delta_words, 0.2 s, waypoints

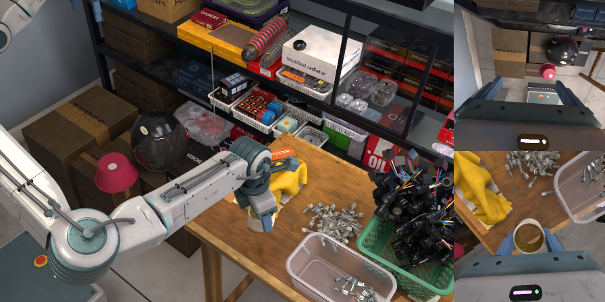R 70 866 669, 16 99 7, 38 1 -92, 57. L -476 771 1454, 0 100 0, 77 0 -64, 110. Camera 977, -1 70 71, 100 1 0

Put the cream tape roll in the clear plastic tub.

R right 6 near 4 cw 1 close 4 L right 0 tipaway 0
